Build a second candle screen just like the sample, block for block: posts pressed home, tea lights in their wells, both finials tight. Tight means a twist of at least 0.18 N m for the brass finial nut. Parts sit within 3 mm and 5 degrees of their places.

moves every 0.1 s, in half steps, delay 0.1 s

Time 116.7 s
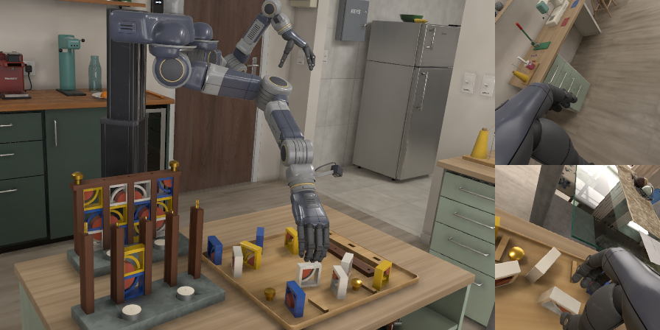C517 R546629512499600500530500404044t515518624i521576625m504577626r488577622l472579609e521553608 L550542733500600500400500509096t515512623i521394624m504394625r487393622l472396602e488552766

hold
hold
R495500497
hold
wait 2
R498518498502500500500t500502500i500499500m500499500r500495500l500496500
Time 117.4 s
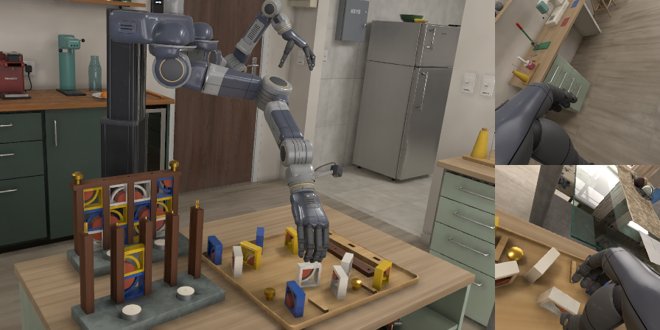C517 R546630512499600500530500404044t515518624i521576625m504577626r488577622l472579609e521553608 L550542733500600500400500509096t515512623i521394624m504394625r487393622l472396602e488552766

R498538500502500498500t500507499i500497500m500497499
R500538500t500502500i500499500m500499500
R500528500t500507499i500496500m500497499
R498516498t500499500i500498500m500498500
Rt500505500i500497500e501498496
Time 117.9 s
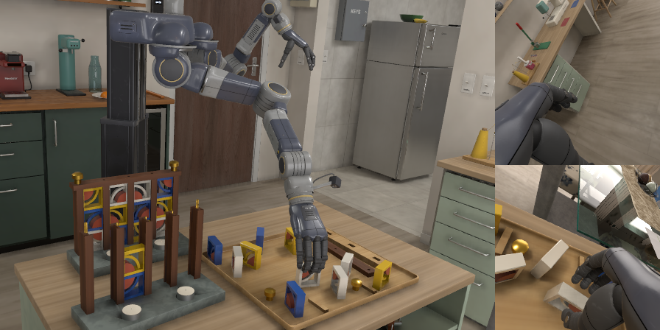C517 R546637512500600500530500404035t515523624i521573625m504574625r488573622l472575609e520558606 L550542733500600500400500509096t515512623i521394624m504394625r487393622l472396602e488552766

Rt500498500i499500500
Ri500501500
Rt501506501i500497501m500496501r500505500l501505500
Rt500509500i502495500m500496500
Rt501511500i502492499m500493498l502505499
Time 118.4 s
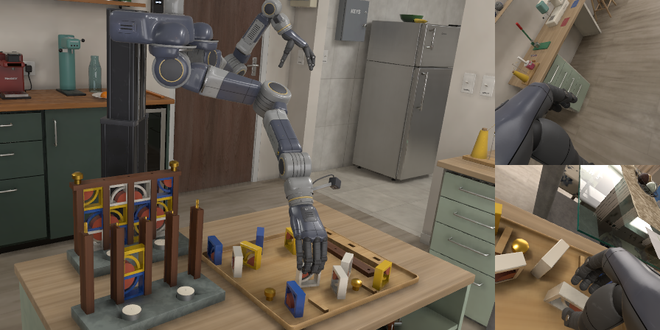C517 R546638512500600500530500404031t515525625i521571626m504571626r488575622l473578610e521557606 L550542733500600500400500509096t515512623i521394624m504394625r487393622l472396602e488552766

Rt501513498i501492499m500493498r500502500l502504499
Rt502513497i500493498m500493497
Rt502514496i499493498m501493497
Rt501514496i499493498m501493497
Rt500514496
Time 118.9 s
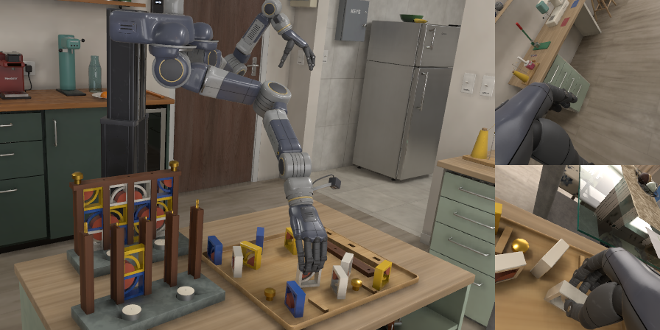C517 R546638512500600500530500404015t517534624i523565625m504565623r488578622l475583609e521558606 L550542733500600500400500509096t515512623i521394624m504394625r487393622l472396602e488552766

R498498500
hold
hold
hold
R496474499
R487448498500498500500
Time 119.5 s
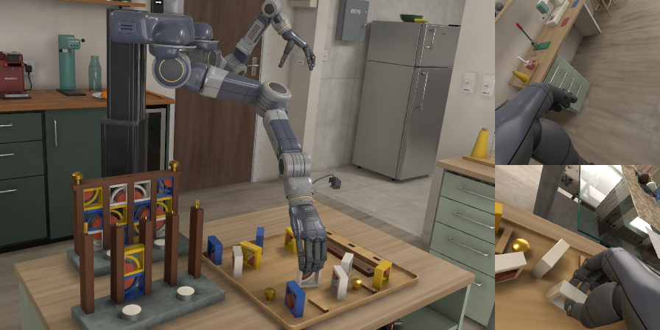C517 R546638512500600500530500404015t516535624i522565625m504565623r488578622l475583609e521557606 L550542733500600500400500509096t515512623i521394624m504394625r487393622l472396602e488552766

R464436494500494500500
R437434491500490500500e507464503
R421434490502488500500e507466495
R414436487502486500500e506480487
R412438485500486500500e504490479
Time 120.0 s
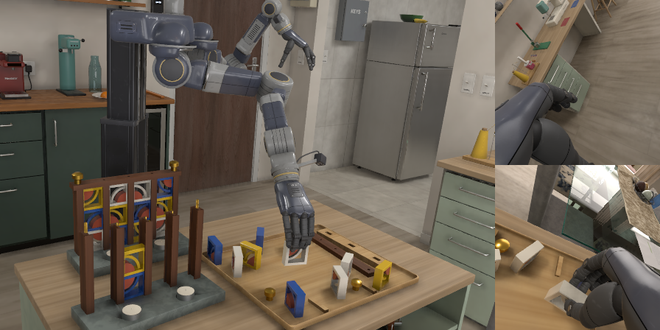C517 R535621510500600500536500407015t516535624i522565625m504565623r488578622l475583609e522549607 L550542733500600500400500509096t515512623i521394624m504394625r487393622l472396602e488552766

R412440487500486500500e506484468
R412440487502486500500
R414438487502486500500
R414438487500486500500e503478436
R414440487500486500500e502472431
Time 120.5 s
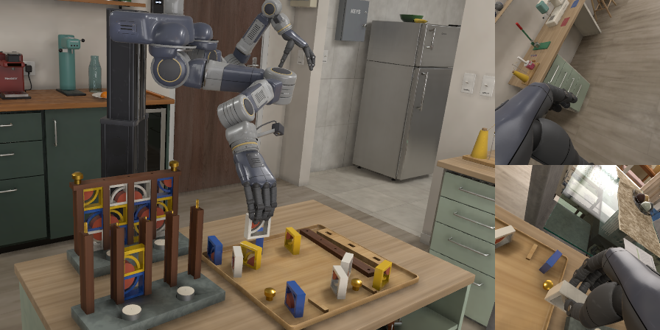C517 R509602506501600501549500413015t516535624i522565625m504565623r488578622l475583609e524544594 L550542733500600500400500509096t515512623i521394624m504394625r487393622l472396602e488552766

R412440487502486500500e498468419
R413438489502486500500e490468410
R412436487502486502500e482464410
R414438487502486502500e473462407
R417448489502486500500e465470407
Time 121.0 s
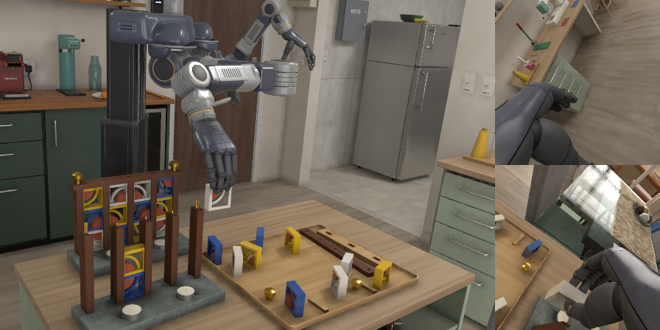C517 R488587503500600501559501420015t516535624i522565625m504565623r488578622l475583609e522536575 L550542733500600500400500509096t515512623i521394624m504394625r487393622l472396602e488552766

R423466492500488500500e461478418
R450500495500492500500e475492452
R481528497
R498526500
hold
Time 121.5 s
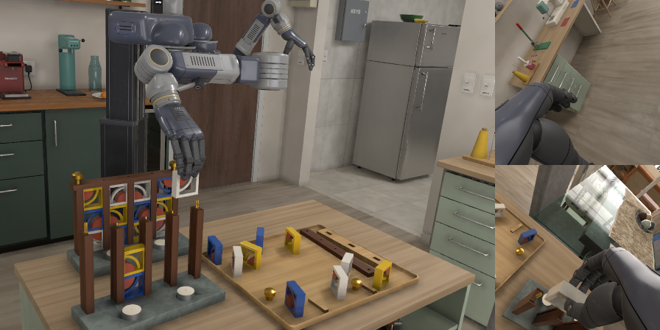C517 R472583501500600502566501425015t516535624i522565625m504565623r488578622l475583609e515533557 L550542733500600500400500509096t515512623i521394624m504394625r487393622l472396602e488552766

hold
hold
hold
hold
hold
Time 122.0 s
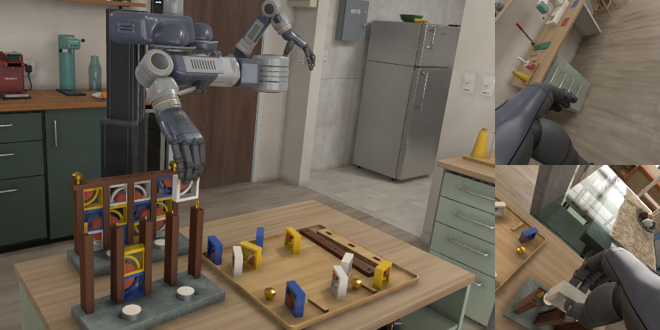C517 R472584501500600501566501425015t516535624i522565625m504565623r488578622l475583609e515533557 L550542733500600500400500509096t515512623i521394624m504394625r487393622l472396602e488552766

R500500502
hold
hold
hold
R496500499
R496506499500500498500
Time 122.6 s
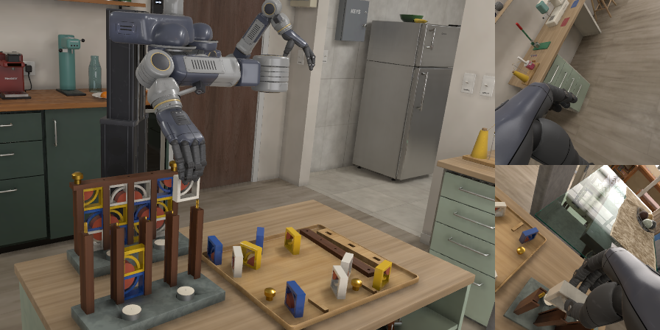C517 R473584501500600501566501425015t516535624i522565625m504565623r488578622l475583609e515533558 L550542733500600500400500509096t515512623i521394624m504394625r487393622l472396602e488552766

R496510501502500498500
R496510501502500498500
R496510501
R498510500
R498510500
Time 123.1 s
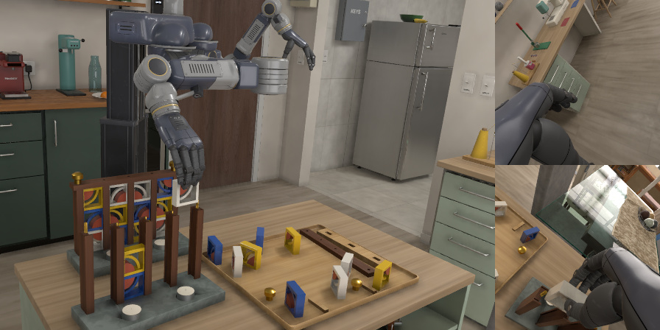C517 R472587501502600502566500425015t516535624i522565625m504565623r488578622l475583609e514534556 L550542733500600500400500509096t515512623i521394624m504394625r487393622l472396602e488552766

R498510500
R496510501
R496508501
R498508500
R498510500
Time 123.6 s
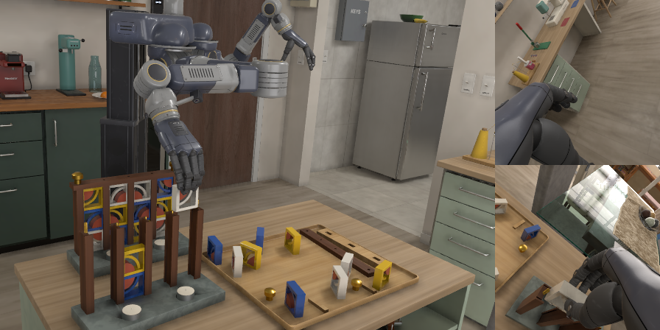C517 R472590501502600502566500425015t516535624i522565625m504565623r488578622l475583609e514536556 L550542733500600500400500509096t515512623i521394624m504394625r487393622l472396602e488552766

R498510500
R498510500
R498510500
R498508500
hold
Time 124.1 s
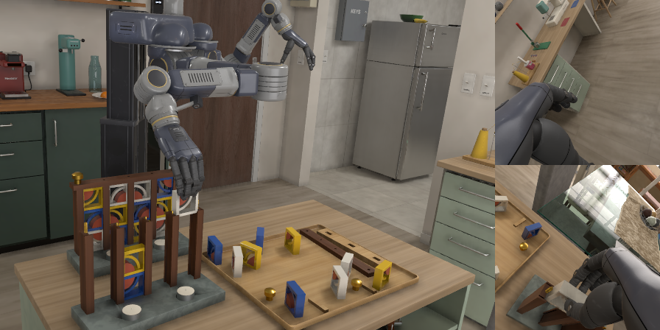C517 R472593501502600502566500425015t516535624i522565625m504565623r488578622l475583609e514538556 L550542733500600500400500509096t515512623i521394624m504394625r487393622l472396602e488552766

hold
R498502500
R498520500e502502502
R498540498
R498550498
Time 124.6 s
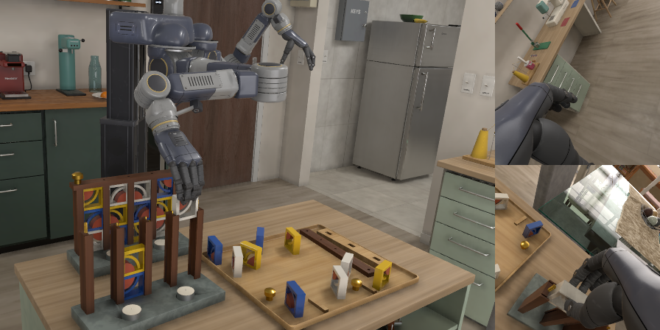C517 R472598501502600502566501425015t516535624i522565625m504565623r488578622l475583609e514540556 L550542733500600500400500509096t515512623i521394624m504394625r487393622l472396602e488552766

R498556500
R498558500e498526500
R498558500
R498558500
R498556500
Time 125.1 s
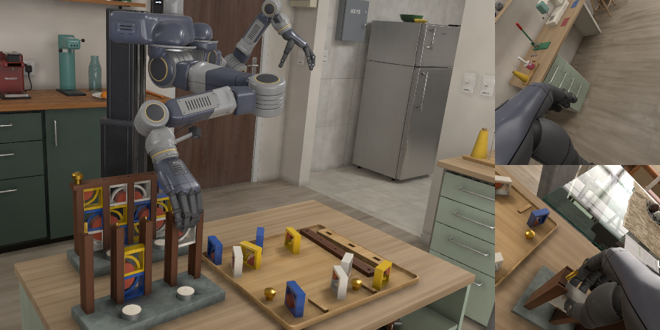C517 R472614501502600502566501425015t516535624i522565625m504565623r488578622l475583609e513549556 L550542733500600500400500509096t515512623i521394624m504394625r487393622l472396602e488552766

R498544500e498520502
R498532500e500510502
R498518500
hold
hold
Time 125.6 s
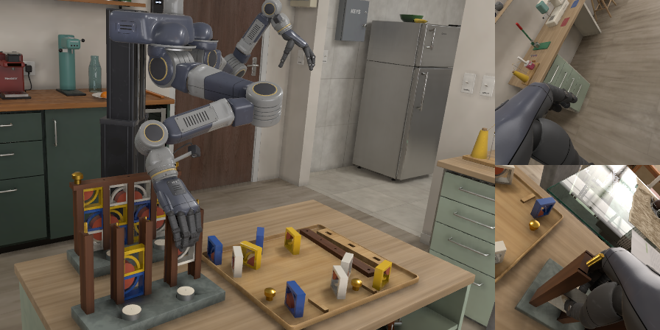C517 R472622501502600502566500425015t516535624i522565625m504565623r488578622l475583609e512552555 L550542733500600500400500509096t515512623i521394624m504394625r487393622l472396602e488552766

hold
Rt500507498i500496499m500497499
Rt501500500i500499500m500499500
Rt500498500i500502500m500502500r500502500l500502500
Rt500498500i500503500m500503500r500503500l500503500
Rt500497500i500504500m500504500r500505500l501503500
